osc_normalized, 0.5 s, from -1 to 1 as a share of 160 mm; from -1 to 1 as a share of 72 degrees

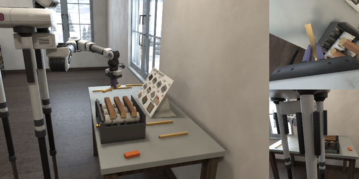R 579 84 958, 0 1 -100, 67 -74 -1, 15. Base. Camera 353 -1339 1424, 24 92 -32, 97 -25 2

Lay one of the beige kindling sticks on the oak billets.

[0.094, -0.708, 0.039, -0.001, 0.000, -0.421, 0.88, 0.000, 0.000, 0.000]
